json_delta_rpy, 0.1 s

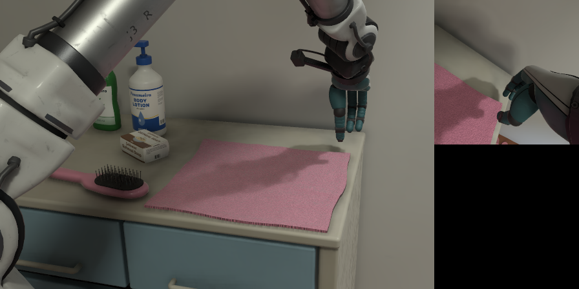R 950 -389 898, 0 0 -100, 100 -2 0, 34, tips 15 23 124, 21 71 125, 4 72 125, -12 72 122. Camera -103 -496 1305, 88 29 -38, 30 -95 -4

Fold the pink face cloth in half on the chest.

{"arm": {"position": {"x": 2.4, "y": 1.0, "z": -8.9}, "grip": 0.36}}
